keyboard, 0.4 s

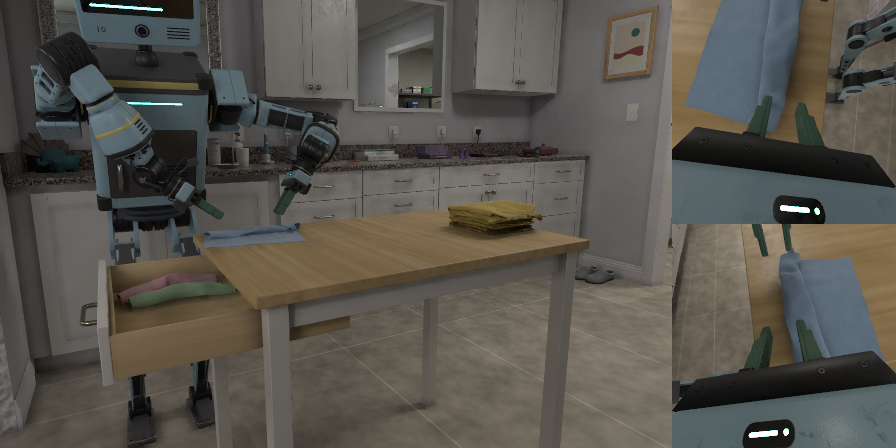R -331 197 1238, 77 60 24, 39 -14 -91, 34. L -166 197 1299, -48 82 -31, -38 13 92, 34. Base. Camera 1017, 0 18 98, 100 1 0

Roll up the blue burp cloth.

R> d4 w4 k2 l1 L> a8 s1 k2 l2
